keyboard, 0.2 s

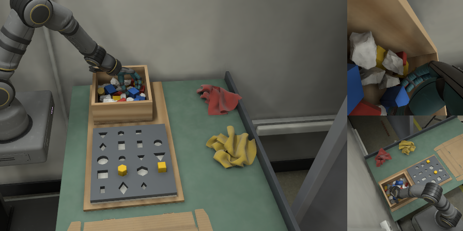R -124 843 1067, 30 91 -27, 68 -1 73, 38, tips 13 14 104, 17 65 105, 4 65 105. Base. Camera 897, 3 67 74, 100 -5 0

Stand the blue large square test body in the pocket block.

> x9 thumb 0 5 0 index 0 -3 0 middle 0 -5 0
